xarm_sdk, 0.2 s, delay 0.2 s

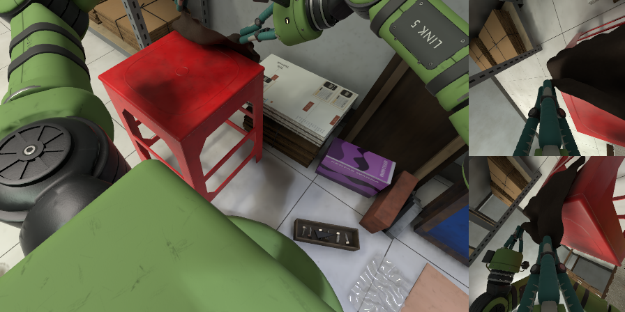R 458 315 490, -14 81 -57, -18 -58 -79, 3. L 463 517 487, 11 50 -86, 8 -87 -49, 4. Camera 101 43 771, 38 33 -86, 65 -76 0
right.set_servo_cartesian([457.8, 314.6, 489.8, -125.5, 13.2, 0.4])
right.set_gripper_position(29)
left.set_servo_cartesian([462.9, 517.3, 486.7, -150.3, -7.7, 0.8])
left.set_gripper_position(36)

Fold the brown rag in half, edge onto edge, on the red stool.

right.set_servo_cartesian([457.5, 314.7, 461.7, -130.8, 6.2, 0.5])
right.set_gripper_position(1)
left.set_servo_cartesian([463.3, 517.4, 458.4, -150.3, 0.1, 0.3])
left.set_gripper_position(2)
